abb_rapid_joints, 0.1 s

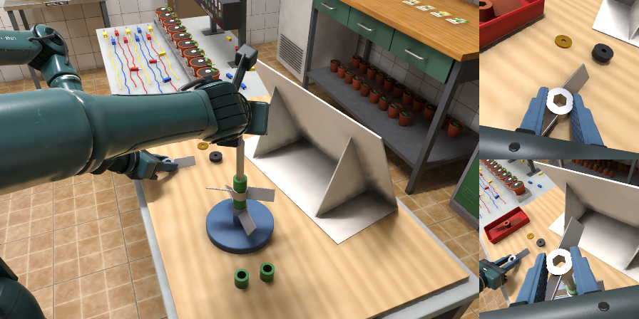R joints 112 -4 -129 64 5 25 -67, 562 193 299, 18 80 -57, 98 -22 0, 29. L joints 32 67 -83 118 -8 -84 -59, 390 406 29, 60 55 -57, 68 -74 0, 29. Torso joints 504. Camera 525 -356 656, 5 77 -63, 100 -6 0
T_ROB_R: MoveAbsJ [111.7,-4.4,-128.6,64.3,4.6,24.6,-66.6], vmax, fine, tool0;
T_ROB_R: g_MoveTo 28.6;
T_ROB_L: MoveAbsJ [32.5,67.5,-83.1,117.6,-7.7,-83.6,-59.4], vmax, fine, tool0;
T_ROB_L: g_MoveTo 28.6;
Set_torso [503.8];

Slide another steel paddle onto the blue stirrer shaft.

T_ROB_R: MoveAbsJ [110.3,-4.4,-128.5,64.1,4.2,23.8,-67.4], vmax, fine, tool0;
T_ROB_R: g_MoveTo 0.1;
T_ROB_L: MoveAbsJ [33.2,67.3,-84.1,117.2,-7.8,-83.4,-58.8], vmax, fine, tool0;
T_ROB_L: g_MoveTo 0.0;
Set_torso [506.0];
